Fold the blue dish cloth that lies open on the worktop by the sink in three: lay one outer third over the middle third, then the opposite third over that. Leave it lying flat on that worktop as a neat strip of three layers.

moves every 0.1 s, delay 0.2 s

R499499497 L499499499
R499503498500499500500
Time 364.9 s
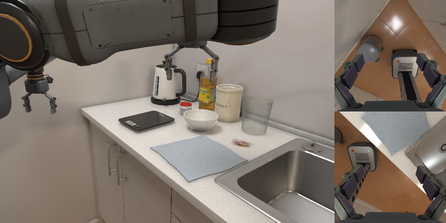C518 R516535418500600500599500486106e523493338 L363589500500600500599500486106e351544421

R497516501500493499500
R493537505501484498500e503528506
R486560509503474497500e503548509
R478576512504467497500e500565507 Le500499501
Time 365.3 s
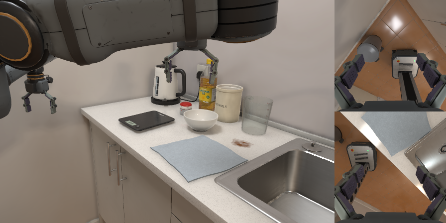C518 R516540419501600500600499493106e524494339 L363589500500600500599500486106e351544421

R471582511506463496500
R467575508507464496500
R467560504507469497500
R475539501506479498500
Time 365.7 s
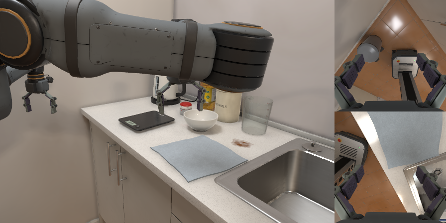C518 R508566424503600506595495532106e523516341 L363589501500600500599500486106e351544421

R485520499504488499500
hold
hold
hold
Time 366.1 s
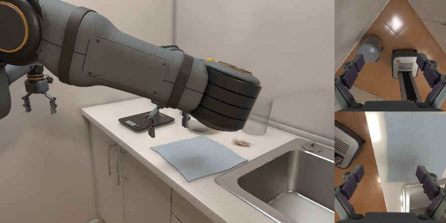C518 R501577424503599511587491549106e521525339 L363589500500600500599500486106e351544421

hold
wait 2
R499497497
R499497496
R499497496
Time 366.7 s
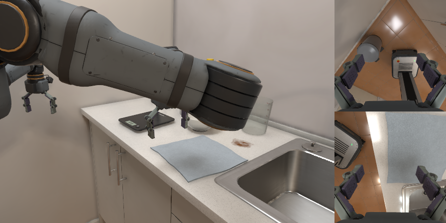C518 R501577424503599512587492549106e521524339 L363589501500600500599500486106e351544421

hold
hold
hold
R499507498500500500460
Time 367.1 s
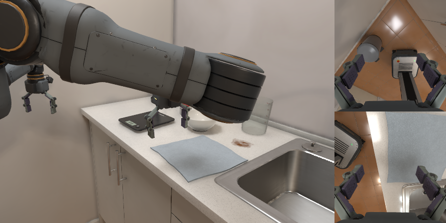C518 R501576424503599512587491549106e522521339 L363589501500600500599500486106e351544421

R499517498500500500460
R499528497500500500460
R500534497
R499532497500501500460
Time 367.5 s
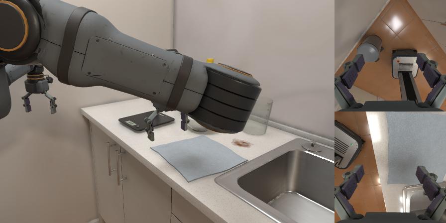C518 R501581424503599512587492549101e519529338 L363589501500600500599500486106e351544421

R499525498501501500460
R499514498501500499460
R499506498501500499468
hold
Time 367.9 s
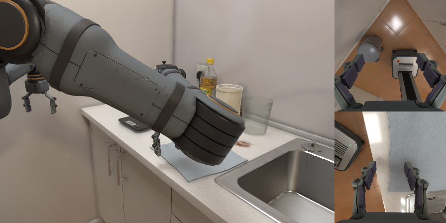C518 R501591424503599512587492549047e514538337 L363589501500600500599500486106e351544421

R499499499500500500500
hold
hold
hold
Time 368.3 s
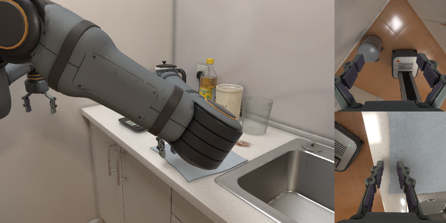C518 R501592424503599512587492549030e514539337 L363589501500600500599500486106e351544421

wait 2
R500499498
R500505498
R500511498
R499515499
R499516499500501499500
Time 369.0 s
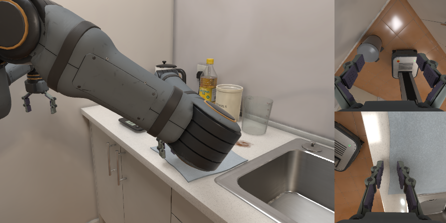C518 R501593424503599512587492549030e513541337 L363589501500600500599500486106e351544421

R499513499
R499510499
R499507498
R499504498
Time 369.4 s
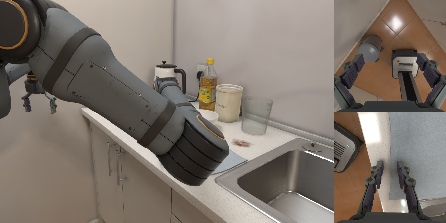C518 R501598424504599512587491548030e509547336 L363589501500600500599500486106e351544421

hold
R500501499500500500470
hold
hold
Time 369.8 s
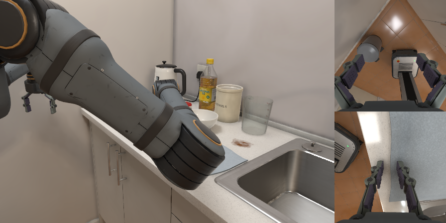C518 R501599424504599512587491548030e508548336 L363589500500600500599500486106e351544421

hold
hold
hold
hold
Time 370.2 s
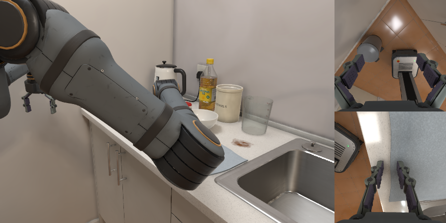C518 R501599424504599512587491548029e508548336 L363589500500600500599500486106e351544421

hold
hold
hold
hold
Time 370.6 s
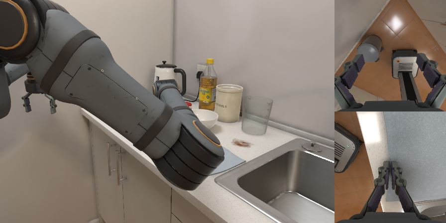C518 R501599424504599512587491548002e508548336 L363589500500600500599500486106e351544421

hold
R496499496
R493497494500499501500
R489497493
R488497492
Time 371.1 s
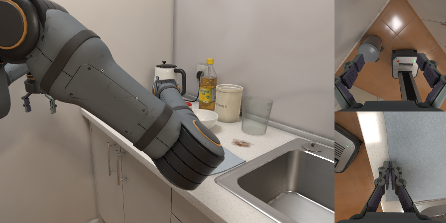C518 R501599424504599512587491548002e509547336 L363589501500600500599500486106e351544421

R490497493
R494496495500500501500
R498494498498500504500
R502492501496500507500
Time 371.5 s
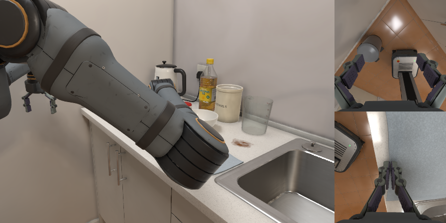C518 R497598422503599512587491549002e510546335 L363589501500600500599500486106e351544421

R508488504495500509500
R513485506494500510500
R521485510494500510500
R529486515495500509500
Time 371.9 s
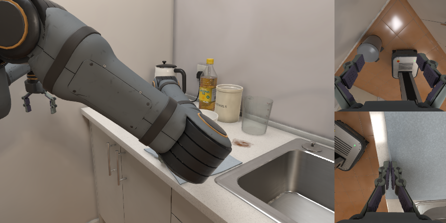C518 R499596423495600507587500549002e511544338 L363589501500600500599500486106e351544421

R539490521496500508500
R546494526496500507500
R548499527497500506500
R545503526497500504500
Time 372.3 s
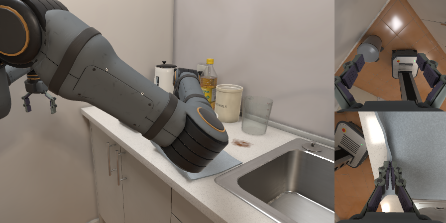C518 R510592428484599501586514549002e509546349 L363589500500600500599500486106e351544421

R538507522498500503500
R531510518498500502500
R521512512498500502500
R512511506498500501500
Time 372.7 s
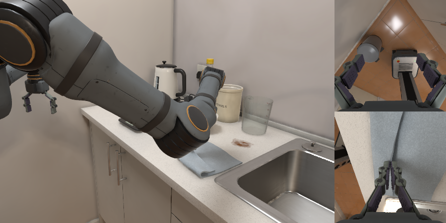C518 R525593437476597498585522548002e505547366 L363589501500600500599500486106e351544421

R505508502
hold
hold
hold
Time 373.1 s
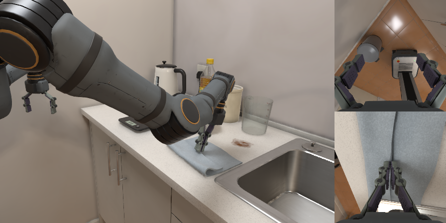C518 R529597440474597496584525548002e503546371 L363589501500600500599500486106e351544421

hold
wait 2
R498499500
hold
hold
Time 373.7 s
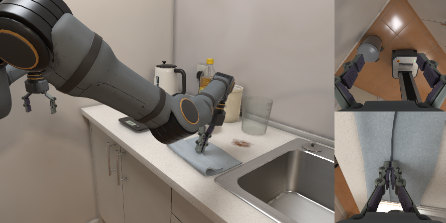C518 R530597440475597496584524548002e503546371 L363589501500600500599500486106e351544421

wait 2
R499497498500500500512
R500495498501501500528
R504488500502501499500
R510482504503501497500
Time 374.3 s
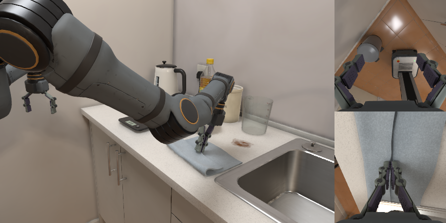C518 R529597440475597496584524548002e503546371 L363589501500600500599500486106e351544421

R520479511504500496500
R530481516505500494500
R536488521505500494500
R538496521505500493500
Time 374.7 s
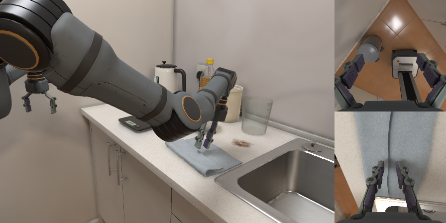C518 R534592442477597499585520548030e504543374 L363589500500600500599500486106e351544421

R530504517505500494500
R520508511504500494500
R510507505
hold
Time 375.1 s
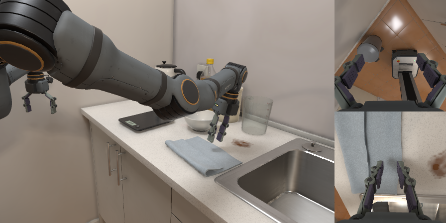C518 R546591449483598505586512549030e504535383 L363589501500600500599500486106e351544421

R500500500
hold
hold
hold
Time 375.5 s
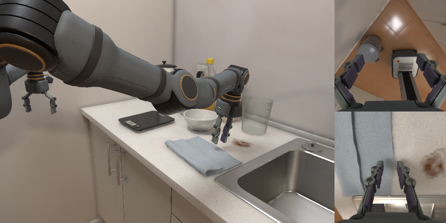C518 R548593450486599506587509549030e503535384 L363589501500600500599500486106e351544421

R499502499502500500500
R501508500503500501500
R502513501504501502500
R501515501504501502500
R500514500
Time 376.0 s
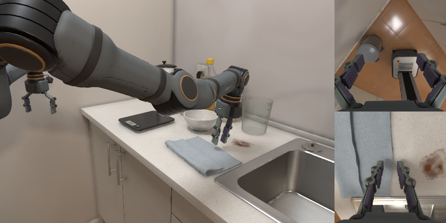C518 R549595450486599508587509549030e503534384 L363589501500600500599500486106e351544421

R499512499502500500500
R499508499
hold
R498504498500500500470
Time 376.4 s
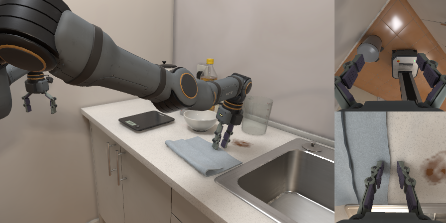C518 R549599451484598511587508549030e503534385 L363589500500600500599500486106e351544421

R498503498
R498502498
hold
R496501497
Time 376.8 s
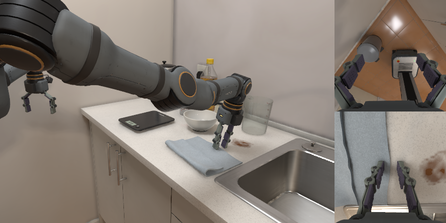C518 R550599451485598512587507549025e503534385 L363589500500600500599500486106e351544421

hold
hold
R498501498
hold
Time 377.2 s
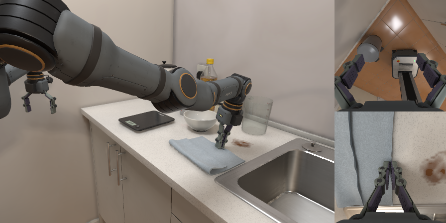C518 R549599451485598512587508549002e503534384 L363589501500600500599500486106e351544421

hold
hold
R497494497501500497500
R495489496503500493500
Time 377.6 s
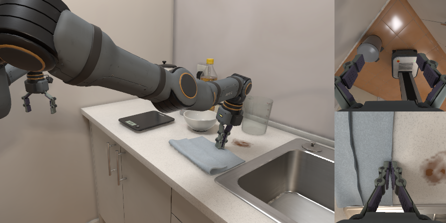C518 R549599451484598512587508549002e503534385 L363589500500600500599500486106e351544421

R490484493504500491500
R484481490505499492500
R476480486504499493500
R470482482504499495500
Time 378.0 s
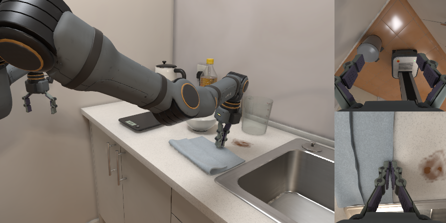C518 R548596450492599515587500548002e505543373 L363589501500600500599500486106e351544421

R465487480502500497500
R464492479501500499500
R464494479500500499500
R463496479
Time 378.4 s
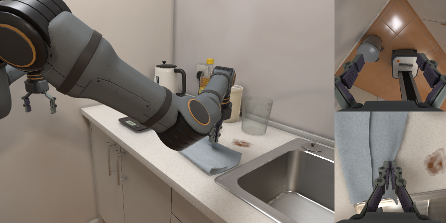C518 R539591445499598519587491548002e509545358 L363589500500600500599500486106e351544421

R459497476501499499500
R454500473502499498500
R455504473504499494500
R458508475506500489500
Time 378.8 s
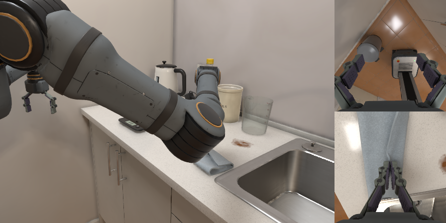C518 R527590439501598520587489548002e513541345 L363589501500600500599500486106e351544421

R468511482508499486500
R478511488509499485500
R488507494507499490500
hold
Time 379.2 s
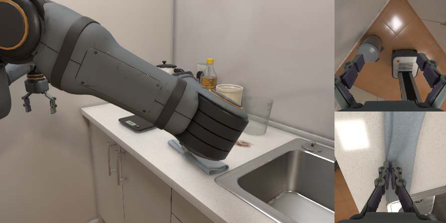C518 R514594432514595527584474547002e516535335 L363589500500600500599500486106e351544421

hold
hold
hold
hold
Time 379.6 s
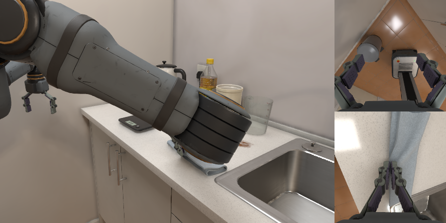C518 R513595431520593531582467546002e516535333 L363589501500600500599500486106e351544421

hold
R500498498500500499500
R500498497
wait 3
R500497499500500500512
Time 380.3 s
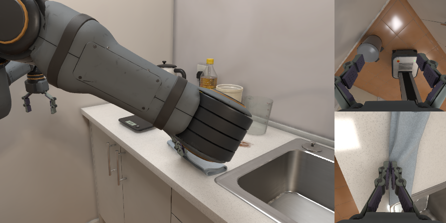C518 R513595431521593531582466546002e516534333 L363589501500600500599500486106e351544421

R500494500500500500518
R497485497498501500500
R493475494495501501540
R488462489492502502532
R485453486489502503500
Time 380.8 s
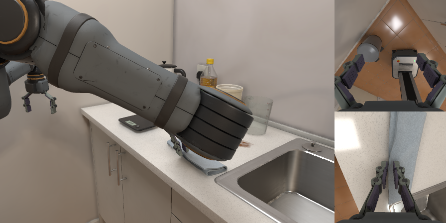C518 R512593431521593530582467546024e518532334 L363589501500600500599500486106e351544421

R483448482488502504500
R483448479487502504500
R485456479489502503500
R489466482491502503500
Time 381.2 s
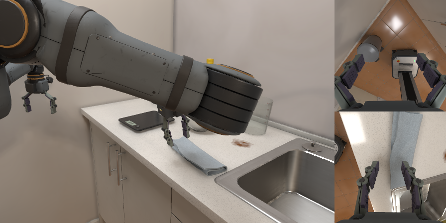C518 R508578427518597519584475548050e522521339 L363589501500600500599500486106e351544421

R493479488
hold
hold
hold
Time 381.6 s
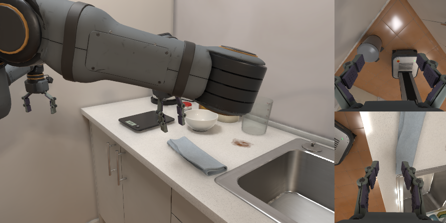C518 R504567422515598509586482548050e522519340 L363589500500600500599500486106e351544421

R500499497
hold
hold
hold
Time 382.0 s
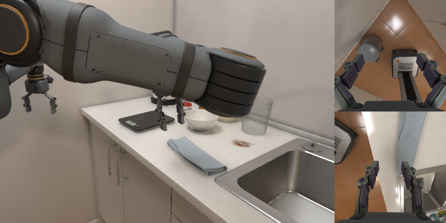C518 R504567422515599509586483548050e522520341 L363589501500600500599500486106e351544421

hold
hold
hold
hold
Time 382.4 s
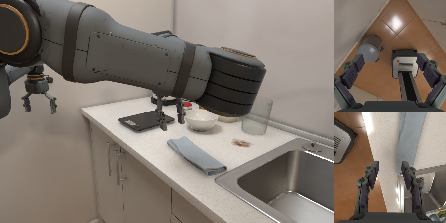C518 R504567422515599509586483548050e522520341 L363589501500600500599500486106e351544421

hold
hold
hold
hold
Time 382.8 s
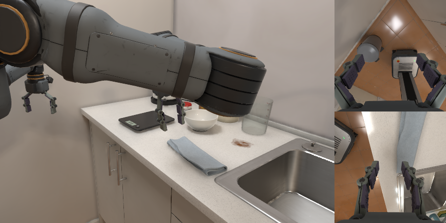C518 R504567422515599509586483548050e522520341 L363589501500600500599500486106e351544421

done
